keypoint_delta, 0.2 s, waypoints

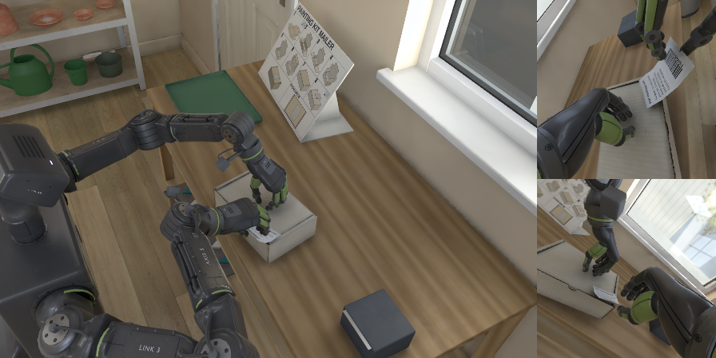R -22 890 725, 31 93 21, 78 -38 51, 17, tips 14 30 125, 21 62 125, 3 62 125, -13 63 121, -28 65 109. L 10 949 858, -9 99 4, -89 -10 45, 16, tips 15 -31 124, 21 -62 125, 4 -62 125, -13 -62 122, -28 -65 109. Base. Camera 1843, 2 71 70, 100 -2 0

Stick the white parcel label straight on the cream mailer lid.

R500500500t500500500m500500500r500500500l500499500 L500479500497499502505500498t500499500i501500501m500500500l500500500 B500500500
